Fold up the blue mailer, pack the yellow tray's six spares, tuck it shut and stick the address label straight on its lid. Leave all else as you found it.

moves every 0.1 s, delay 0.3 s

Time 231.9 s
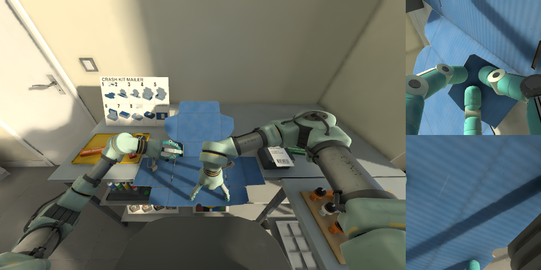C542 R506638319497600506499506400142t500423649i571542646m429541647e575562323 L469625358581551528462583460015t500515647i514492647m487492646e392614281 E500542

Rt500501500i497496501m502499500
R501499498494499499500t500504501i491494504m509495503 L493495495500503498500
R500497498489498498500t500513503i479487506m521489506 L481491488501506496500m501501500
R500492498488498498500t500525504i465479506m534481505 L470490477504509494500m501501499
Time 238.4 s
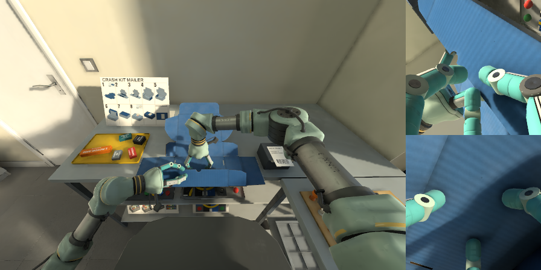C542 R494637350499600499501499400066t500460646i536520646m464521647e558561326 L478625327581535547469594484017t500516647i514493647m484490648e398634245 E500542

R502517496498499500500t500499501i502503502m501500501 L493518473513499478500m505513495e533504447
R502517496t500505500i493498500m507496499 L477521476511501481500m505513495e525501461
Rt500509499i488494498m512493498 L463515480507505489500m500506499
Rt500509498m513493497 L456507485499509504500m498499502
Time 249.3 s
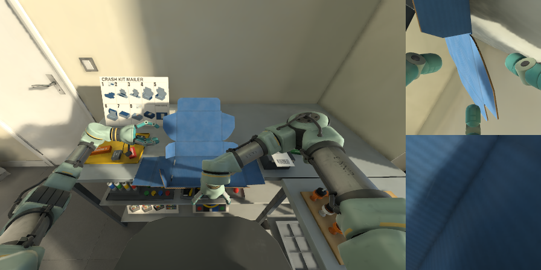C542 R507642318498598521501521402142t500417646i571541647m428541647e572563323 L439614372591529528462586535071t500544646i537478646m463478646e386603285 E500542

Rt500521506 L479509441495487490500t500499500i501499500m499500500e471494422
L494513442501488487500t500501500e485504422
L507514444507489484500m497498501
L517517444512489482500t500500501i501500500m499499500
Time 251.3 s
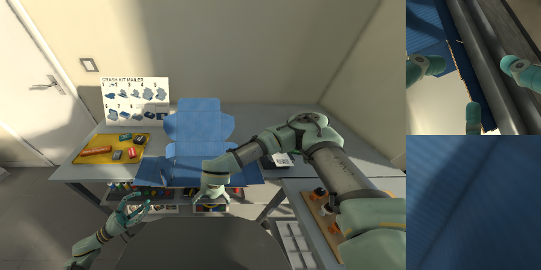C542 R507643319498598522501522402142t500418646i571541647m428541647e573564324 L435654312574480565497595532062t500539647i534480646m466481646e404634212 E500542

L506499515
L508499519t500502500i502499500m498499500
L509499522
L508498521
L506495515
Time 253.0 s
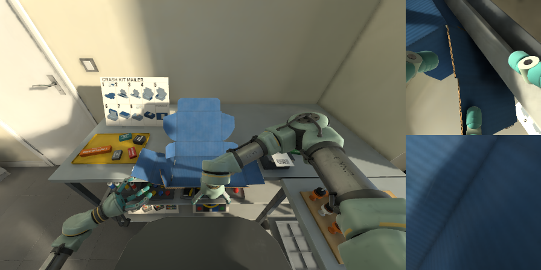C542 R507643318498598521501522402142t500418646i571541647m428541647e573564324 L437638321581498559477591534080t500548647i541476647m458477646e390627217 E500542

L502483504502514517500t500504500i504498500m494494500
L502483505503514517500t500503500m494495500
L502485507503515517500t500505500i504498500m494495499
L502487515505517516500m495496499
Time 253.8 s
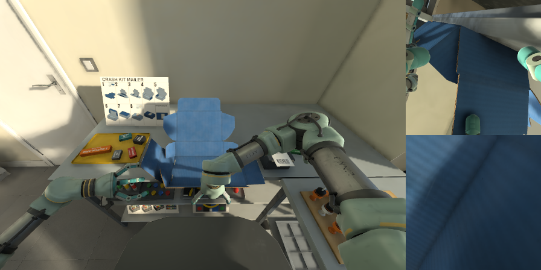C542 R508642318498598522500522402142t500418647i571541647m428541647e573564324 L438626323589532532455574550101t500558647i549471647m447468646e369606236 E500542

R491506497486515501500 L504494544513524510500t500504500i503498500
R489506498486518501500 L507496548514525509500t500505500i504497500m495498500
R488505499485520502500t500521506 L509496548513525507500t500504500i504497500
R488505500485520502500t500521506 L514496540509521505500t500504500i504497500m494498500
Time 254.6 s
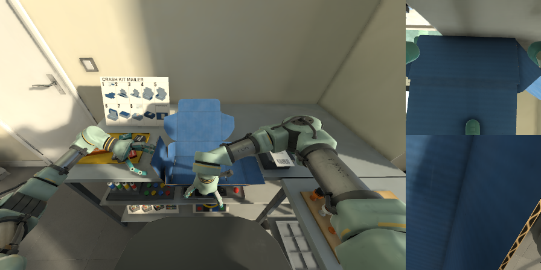C542 R502640319500599513472513405142t500418647i571541647m429541647e569567324 L441623350587550493480546587121t500567647i558466647m438464646e380597284 E500542

R497508499488509502500t500521505m499500500 L522501518500509500500m495499500
R499509498489506502500 L524501513499506500500t500502500
Rm499500500 L525500507499503499500
R502510496491502503500 L526501502498501499500m501501500
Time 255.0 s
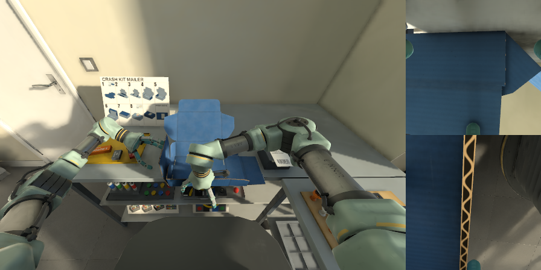C542 R498639320501600507455507411142t500417646i571541647m430541646e566568324 L447623356585549482493545589133t500573646i564463647m433461646e390593297 E500542

Rt500520506m499499500 L527502501498501498500m502502501
R503510495 L527505501497501498500m502502501
L526507501t500498500i498501500m504503501
Rt500521506 L520506499499500500500t500494502i491505502m509506503
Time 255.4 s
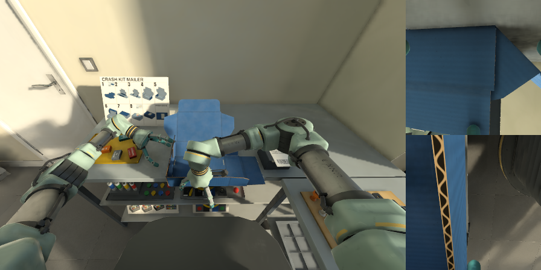C542 R497639321502600505451506413142t500417646i571541647m429542646e565568324 L455624360585548477498547588138t500575646i565462647m431460646e397592304 E500542

L513502497502499500500t500485503i480512503m520513504
L506500495503498500500t500476503i469518502m531519503
L503500495504498500500t500476500i469518499m534520500
L502500495503498500500t500485499i484509498m521512499
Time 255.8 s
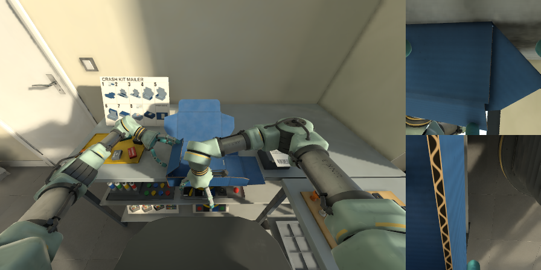C542 R497639321502600505451506413142t500417646i571541647m429541646e565568324 L463626360586545474501549587131t500573647i563464647m436462647e403594306 E500542

L504500495504498500500t500493498i486508497m507504498
Rm499499501 L505500496504498500500t500493497i488506496m504501496
L506500495504498500500t500496498i492503498m502499498
L506499495503498501500t500499500i498501500m502500500
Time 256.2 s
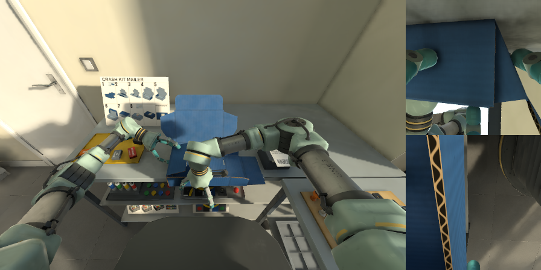C542 R497639321502600505451506413142t500417646i571541647m429541646e565568324 L464626359586545477500545589080t500549649i543476649m460477650e401596303 E500542

Rm501499501 L505498494503498503500t500496501i496503502m507503503e497507493
Rt500522506 L506498493503499505500t500498501i497501502m506503503
Rm502499500 L506499493504499505500t500495500i495501502m507503502
L506499492504499505500t500497500i497499501m504501500
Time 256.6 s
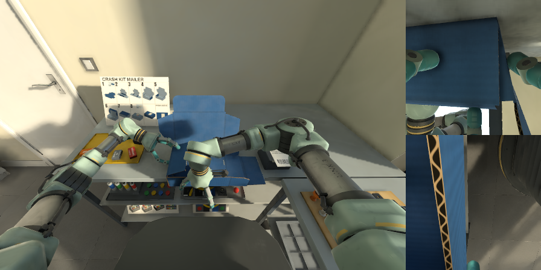C542 R498639321502600505451506413142t500417646i571541647m427541647e566568324 L464625358586547481498542591078t500547647i542478647m458478647e398598300 E500542

L506500492504499505500t500494500i494500501m506501500
L507499492503499505500t500503501i502494501m499496500
Rm499499499 L507499492503499505500t500503501i504493501m498495500
Rt500523507 L507498493t500503501i504491501m498494500
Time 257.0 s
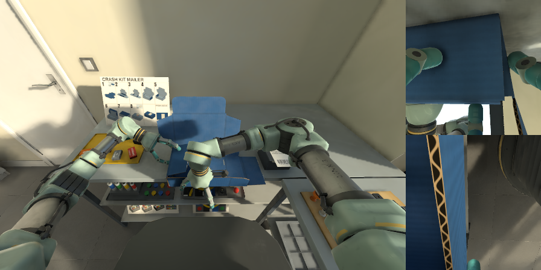C542 R498639320502600505451506413142t500417646i571541647m430541647e566568324 L465625356584552483495537593074t500546648i541481648m461481650e397599298 E500542

Rm498500499 Li502494500m499496499
Lt500498500
Lt500503497i506495497m497496497
Rt500522506 Li505498497m497497497
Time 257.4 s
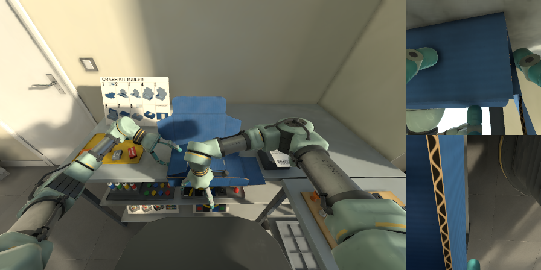C542 R498639320502600505451506413142t500417646i571541647m431540647e566568324 L465625355582556487492534594084t500553649i544476650m458477650e394599296 E500542

Rm498500500 Lt500503498i502500498m498498498
Lt500496500i499502500m504503500
Lt500492500i494504500m509505500
L503500498501498505500i495503500
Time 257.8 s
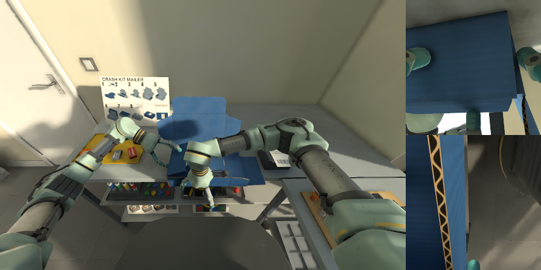C542 R498639321502600506451506413142t500417647i571541647m429541646e565568324 L465625354582556487491534594094t500556647i549471647m455474647e394600296 E500542

Rm501499500 L501501494502487512500t500492500i495503500m509505500
L500502488503479517500t500491499m507505499
Rt500521505 L501504483506481517500i496502500
L504506479507490515500t500491499i495501499m507505499
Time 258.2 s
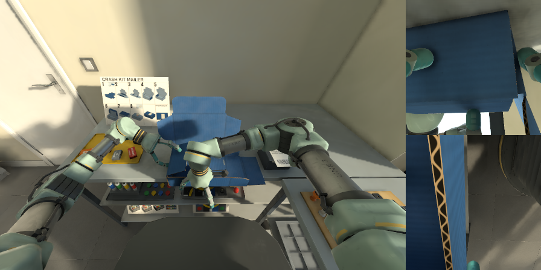C542 R498639321502600505451506413142t500417647i571541647m428541646e565568324 L465625354582556488491534594088t500555647i545474647m457475647e394600296 E500542

L505508477508497512500i496499500m507503500
L504509478507500511500t500494500i497499500m507502500
L504508481504500510500t500490500i496501500m509502499
L503506485501500509500i495501500m509502499
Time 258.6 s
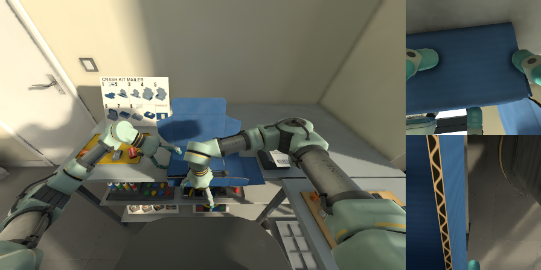C542 R497639321502600506451506413142t500417646i571541647m429541646e565568324 L464626351571570507467524591079t500551646i542478646m460479646e387601289 E500542

L503505487500500509500t500492499m509502499
L503505487499500510500
Rm499499500 L504505489499498515500
L505506490499496520500
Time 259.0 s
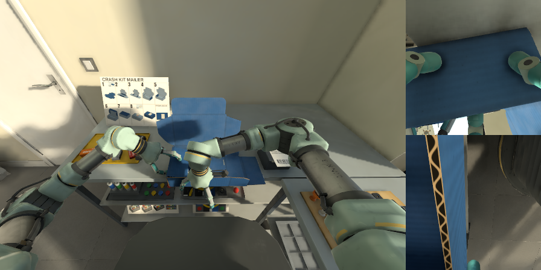C542 R497639321502600505451506413142t500417646i571541647m429541646e565569324 L464628346562577513463514592072t500547646i538479646m463482646e384600286 E500542

L505505492499494523500
Rt500522506 L504506493499494524500
L503506495500494524500t500494500i496502499m509502499
Rm500499501 L503506496500495524500t500494500i496503499
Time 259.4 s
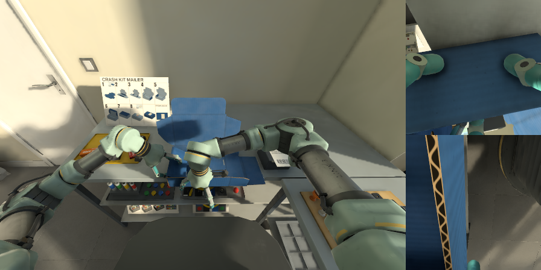C542 R497639321502600505451506413142t500417646i571541647m429541646e565569324 L465630342549586515459508591066t500542646i536479646m465484646e385597289 E500542

L503505498500495523500t500495500i496503499m508502499
L502505499500496521500t500494499i495503499m508503499e526472532
L501505500500497518500t500494499i494503499m509503499e522473527
L500504500500498514500t500493499i494504499m509504499e516477520
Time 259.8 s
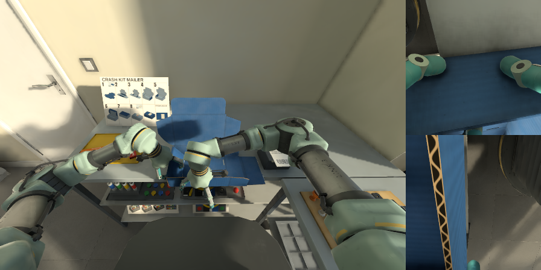C542 R497639321502600505451506413142t500417646i571541647m429541646e565568324 L465632341523596517452496587058t500538646i533480646m469484645e391591299 E500542

L500503500t500493499i493504499m509505498e511486512
L500503500500499504500t500492499i493504499m509505498e504490506
L499503500t500492498i492504498m510505497e501493503
Lt500491498i492504498m511506497e500494502
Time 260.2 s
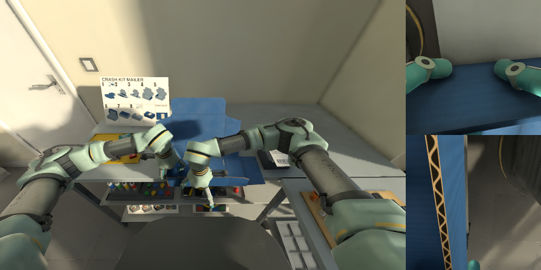C542 R497639321502600505451506413142t500417646i571541647m428541647e564568324 L464634340500598518450485585044t500531645i528484645m477487644e398582309 E500542

Rm501498500 L498503500i492504497m513507496
Lt500491497i492503497
L498503500499501500500t500491497i491503497m515508495
L498502499499501499500t500491497i491503497m515509494
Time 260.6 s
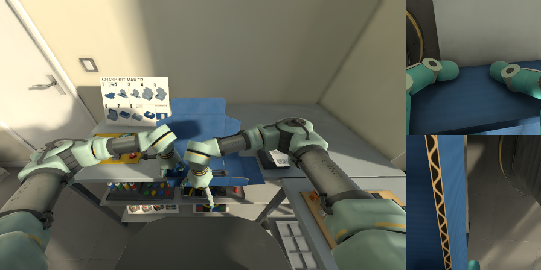C542 R497639321502600505451506413142t500417646i571541647m429541647e564568325 L464634341497598518450483585036t500527645i523488644m478488644e399578311 E500542

L498501499499501498500t500490496i491503496m516509493e495499497
Rm499500499 L498499499499501497500t500490496i491503496m517510493
L498497499500501496500t500489496i490503496m519511492
Rm498500499 L498496499500501496500t500489496i490503496m520511491
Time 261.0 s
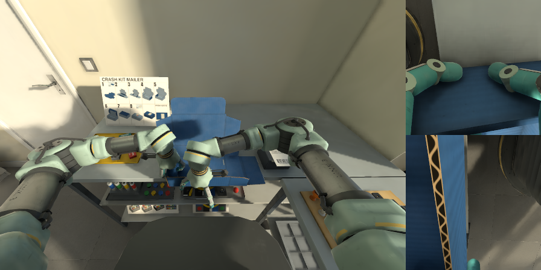C542 R497639321502600506451506413142t500417646i571541647m430540647e564568325 L464634341498598518450483585032t500526645i520491643m479488644e398578310 E500542

L498494499500501495500t500489495i490503495m521512489
L499493499500501495500i490503495m522513488
Rm498500500 L499492499500501495500t500490495m523513487
L500492500500501496500t500491496i491502496m524514487
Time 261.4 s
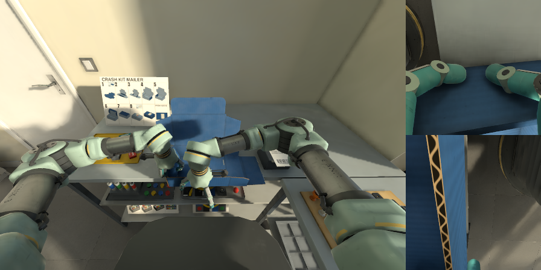C542 R497639321502600506451506413142t500417646i571541647m430540647e564568324 L463634340502598518450486585028t500522644i517493642m478487645e396578308 E500542

Rm498500500 L500492500t500490495i491502495m523513486
Lt500485494i486505493m527516484
Rt500521507 Lt500485493i485505492m527516483
Lt500485494i485505493m527515483
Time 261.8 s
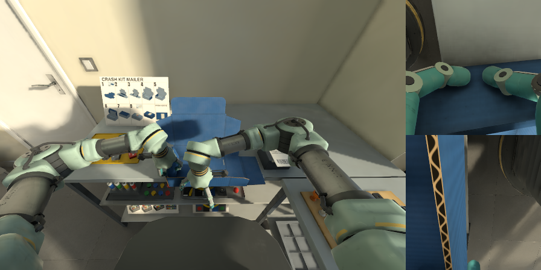C542 R497639320502600506451506413142t500417646i571541647m429541646e565568324 L463633340507598517450489586020t500519642i513496640m481489645e393579306 E500542

Rt500521506m500498500 Lt500486493i486503493m524514484
L502497499m524514483
L501499499501500502500
Rm500499500 L500500498501499504500
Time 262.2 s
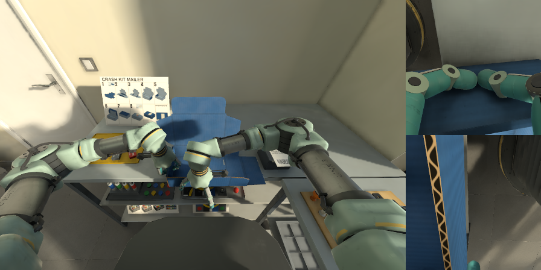C542 R497639320502600505451506413142t500417647i571541647m428542646e565568324 L463632340508598517450489586007t500513642i508500638m489493643e393579306 E500542

Rt500520506 L499501498500499506500
L498501498500499506500
Rt500520505 L497500498499499505500
L497496497t500489494i491500495m522513484
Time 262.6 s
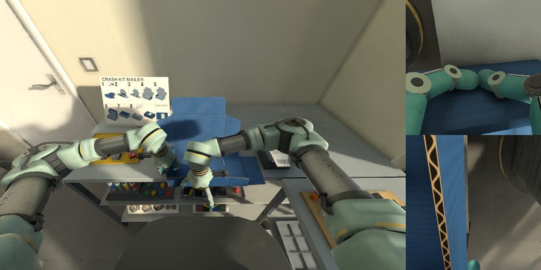C542 R497639321502600506451506413142t500417647i571541647m429541646e565568324 L463632340507598518450488586006t500512642i507501638m489493644e393578306 E500542

L497491498t500492495i494499497m519511487
Rt500519505 L498485498500500501500t500493496i495499498m518511488
L498477499t500498499i500496502m512507493
L498468498501500499500t500508504i509491507m500500499
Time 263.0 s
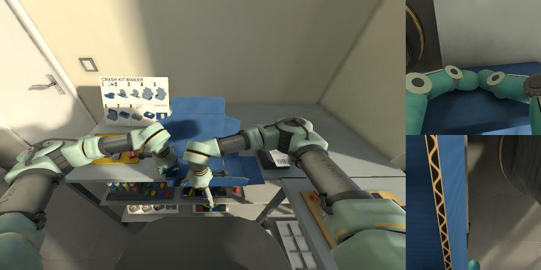C542 R497639321502600506451506413142t500418647i571541647m429541646e564568324 L462632340501598518449485585005t500512642i507501638m488493644e395576308 E500542

L498461498500500497500t500512505i513489508m493496501
L496461498500501496500t500513505i513490506m492496501
L491471499t500507502i508495503m493496501
L487485499500501498500m497498500
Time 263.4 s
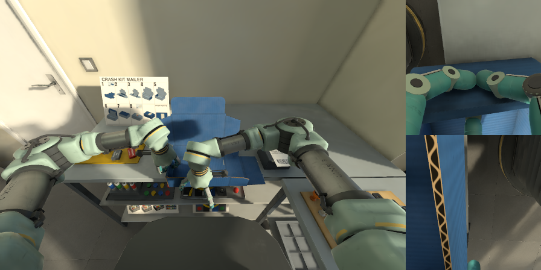C542 R497639320502600506451506413142t500417647i571541647m429541646e564568324 L462626340501598518449485585010t500513642i509497641m486492646e395573309 E500542

L490500499
L495510499m501500500
Rm499499501 L500514500
Rm499499500 L501513500
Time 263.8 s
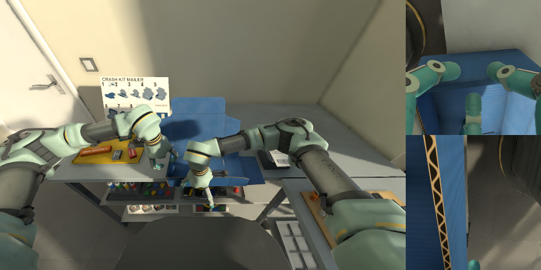C542 R497639321502600505451506413142t500417646i571541647m429541647e565568324 L459616339504598518450487585033t500525647i521488647m478487647e391567308 E500542

L500513500
Rm500498500 L498514500
L498513500m498498504
Lm497498505
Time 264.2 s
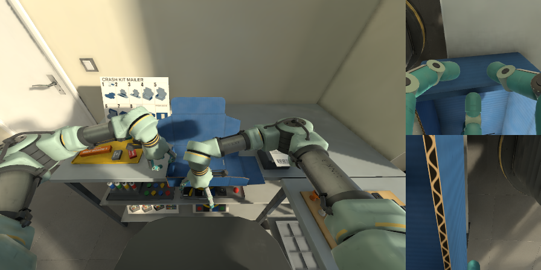C542 R497639321502600505451506413142t500417646i571541647m428541647e565568325 L458618340506598518450487586032t500525647i521488647m480489645e389569306 E500542

hold
Lm497497506
Lm496496506
hold
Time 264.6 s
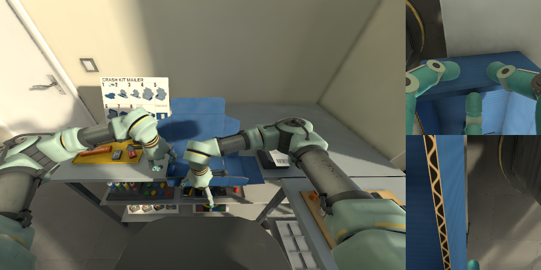C542 R497639321502600505451506413142t500417646i571541647m429540647e564569325 L458618340507598519450487586031t500525647i521488647m481490643e389570307 E500542

Rm499500500 Lm495495507
Rm499500500 L497507500m494495507
Rm501500500 L497497500
Rm501500500 L498491500m493494506
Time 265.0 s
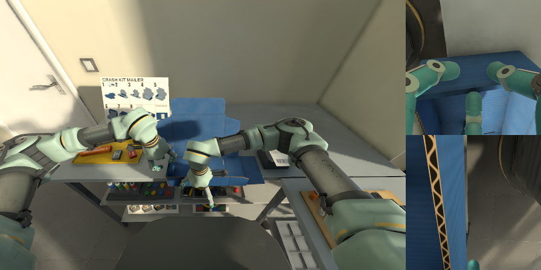C542 R497639321502600505451506413142t500417646i571541647m429540647e564569325 L458618340507598519450487586031t500525647i521488647m481490644e389570306 E500542

L499486500
L504485500m496497501
L509487499m502502497
Rt500519506 L513495499m504504496
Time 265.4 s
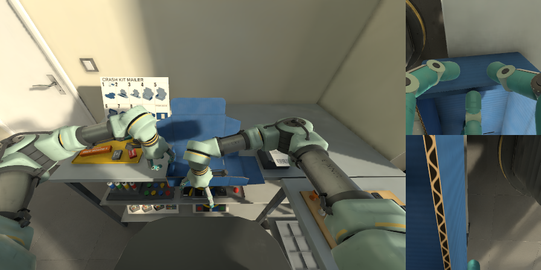C542 R497639321502600505451506413142t500417646i571541647m429541647e565568325 L458617340506598518450488586034t500525647i521488647m478487650e389568306 E500542

Rm499499500 L514503500
R503508496 L511512501m502501498
R503503497 L507521500
R503494496 L504528500t500498500i499501500m501501499
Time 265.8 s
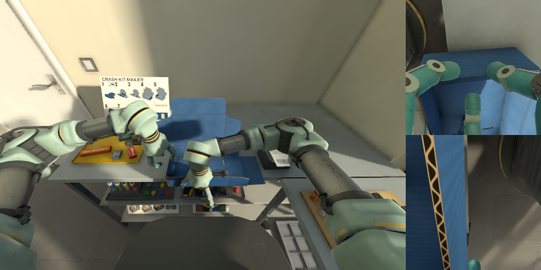C542 R497639321502600505451506413142t500417646i571541647m430541647e565568325 L460613339505598518450487586034t500524647i521488647m477486649e391566308 E500542

R502481495 L503532501500499501500
R502466493 L503527502500499503500i498501499m502501499
R501452492t500508502 L501517500500499504500t500494497i491505496m509505496
R501444492t500489497 L500507499500499504500t500497500i496502500m502501500
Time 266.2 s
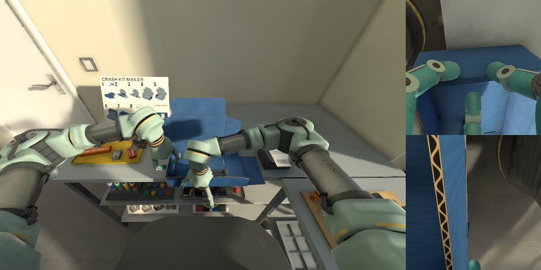C542 R497638320502600504451504413142t500419648i571541647m429542647e565568324 L462619339505598517450487586032t500524647i521488647m479488647e393569308 E500542

R501442491t500484495 Lt500496501i497501501m502501501
R501453493t500486495 Li499501501m500500502
R501471495 Lt500496500i498501500m503501501
Lt500496498i495503498m504502498
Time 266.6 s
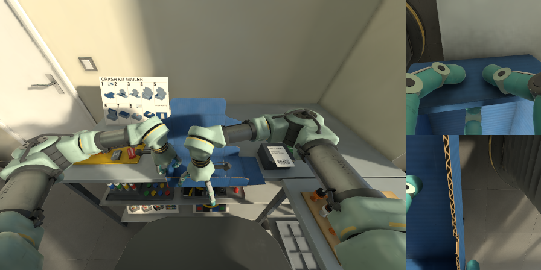C542 R497625317500600499450499413138t500432652i571541647m429541647e567560324 L462627339501598517449486585020t500519645i515491645m485491645e395573308 E500542

Lt500489495i486508493m513508493
Lt500496500i497502500m499500500
Lt500503501i499500502
Li499499502
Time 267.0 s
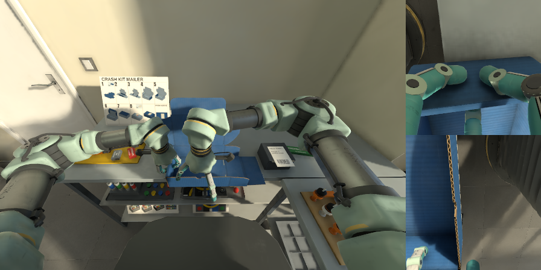C542 R498613316499600498450498413142t500419647i571541647m429541647e568552324 L462627339500598517449485585016t500516646i514492646m485491646e395573309 E500542

Lt500495498i494502497m508505496
Lt500488495i487506492m515509492
Lt500486494i485507490m517510490
Lt500489494i486506491m518511489
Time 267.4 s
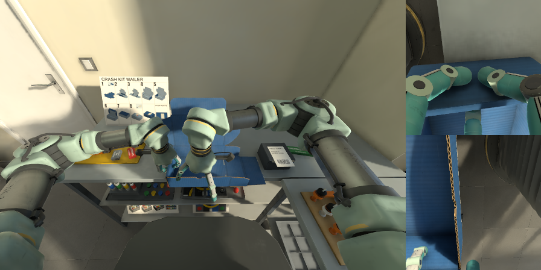C542 R498613316499600498450498413142t500418647i571541647m429541647e567552324 L462627339500598517449485585014t500515646i510495646m485491646e395573309 E500542

Lt500489494i487505491m518511489
hold
Li486506491m519511489
Lt500489493i486506490m519512488
Lt500488493
Lt500486492i483507488m522513486
Lt500485490i482508486m524514483
hold
Lt500485491
L500498498
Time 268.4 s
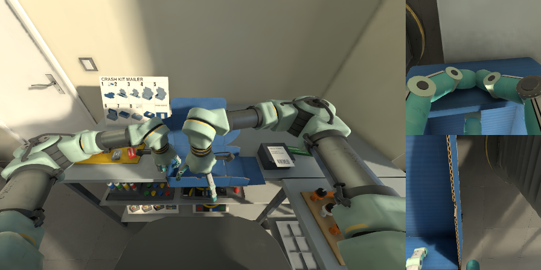C542 R498613316499600498450498413142t500418647i571541647m429541647e567552324 L462627339500598517449485585004t500509644i506499642m487492645e395573309 E500542

hold
hold
L501498498
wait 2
R507498498500509505500t500505500i496497500m505498500 L493499499
R513496497500517511500t500509500i492495500m508496500 L484499499
R518495496500524515500t500512500i491494500m510495500 L470499499
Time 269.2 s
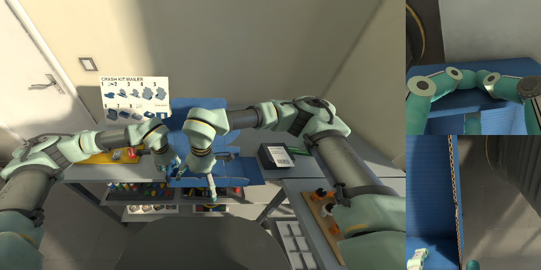C542 R498613316499600498450498413142t500418647i571541647m429541647e567552324 L462627339500598517449485585004t500509644i506499642m487492645e395573308 E500542

R519494495499525517500t500510499i491495499m509495499 L463498499
R519495495498525517500t500507500i491495500m509495500e549526482 L460498499
R518495495497525518500t500505500i491495500m509495500 L464499499m522515484
R518496495496525518500t500505500i490494500m510494500 L472499499
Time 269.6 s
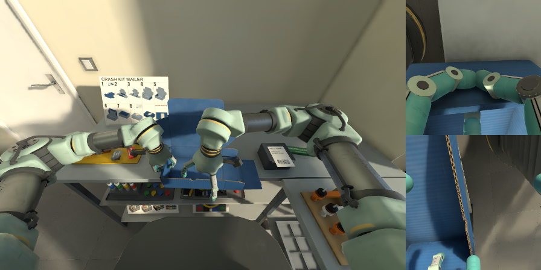C542 R501612315487599499435491424125t500430647i561535647m439535647e576557322 L456627339500599517449485585004t500509644i506499642m488491645e391572306 E500542

R518496495494524518500t500506500i490495500m510494500 L480499499t500489493i485505490m517512489
R519496496493523519500t500507500i496498500m504498500 L489498499500500501500t500496498i495502497m506504497
R519496496492523519500t500508500i496498500m504498500 Lt500501500i501500500m499500500
R519496495491522519500t500508500i496498500m504498500 Lt500502500i502499500m498499500
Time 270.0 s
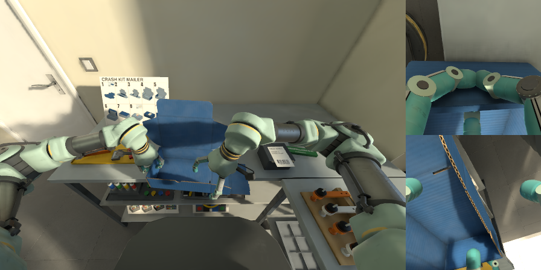C542 R507611314467594503419473447102t500438647i550529647m450529647e593567316 L444627339501598517449485585004t500509644i506500642m488491645e382571298 E500542

R518496495489522519500t500508500 L501496499t500500499i500500499m501500500
R518496495488521519500t500508500i496498500m504498500 L501484499500500499500t500501500i500499500m500500499
R517496496487520519500t500509500i496497500m504497500 L502470499500500498500t500503500i503498500m498499499
R517496496487519519500t500504500i496497500m504497500 L504462500501499497500t500511501i512490502m491496500
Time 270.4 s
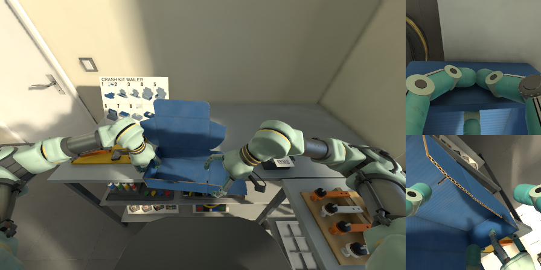C542 R512609313447585506417450474087t500447647i544526647m456526647e608578304 L441627339500599517449485585009t500511644i509499643m486489646e379571296 E500542

R516496496487518518500t500505500i496497500m504497500 L507464499t500507502i511490503m494498501
R512500497491512512500t500505500i496498500m504498500 L511475499500497498500t500511502i512491503m491497502
R506503498495506506500t500505500i495498500m505498500 L514485500499496499500i506495502m496499501
R501506500t500505500i495497500m505498500 L515494500499494499500t500509500i506496501m495498500
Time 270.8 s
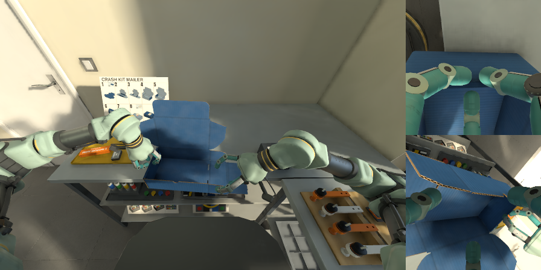C542 R517608312431572508428431502075t500456647i540523647m460523647e620587288 L442618339502598518448486584022t500518645i515494644m481487645e379567297 E500542

R499507501t500505500i495497500m505497500 L515496501500493500500t500505500m498499500
R499508501t500505500i495497500m505497500 L516497500500493500500t500506500i505497500m496498500
R499507500t500505500i495497500m505497500 L516497499500493500500i504497500
R500507499t500505500i495497500m505497500 L517498499500494500500t500505500i505497500m495497500
